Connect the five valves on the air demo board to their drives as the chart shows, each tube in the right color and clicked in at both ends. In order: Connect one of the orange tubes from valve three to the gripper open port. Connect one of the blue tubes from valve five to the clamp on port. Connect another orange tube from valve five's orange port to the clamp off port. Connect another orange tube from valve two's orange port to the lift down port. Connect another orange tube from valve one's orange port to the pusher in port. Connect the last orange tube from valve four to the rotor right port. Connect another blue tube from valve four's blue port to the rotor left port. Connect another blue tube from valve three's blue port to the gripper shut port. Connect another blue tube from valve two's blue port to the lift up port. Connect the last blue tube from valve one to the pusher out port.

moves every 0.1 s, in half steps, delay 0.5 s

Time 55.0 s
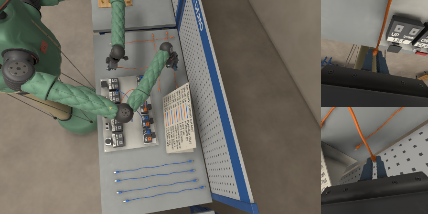C572 R548825428537592486537499593011e460780331 L426826427461592497508500400011e432760554

R463462376522530529500 L501462452501506466500
R464464374522530526500 L501464452500506465500
R463468379523530525500e451498422 L501466452498506466500
R463470376525530523500 L503470451500506467500
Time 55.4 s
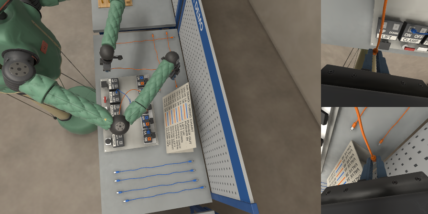C572 R541814403513599492557499582011e455778313 L426815418485599500504500400011e440749544

R463472376526528522500 L503472451500506467500e525466430
R463478376528528521500 L503478448500506467500e523468426
R463480379526528519500 L503480448500506467500
R463484379528530518500 L504484446498506466500
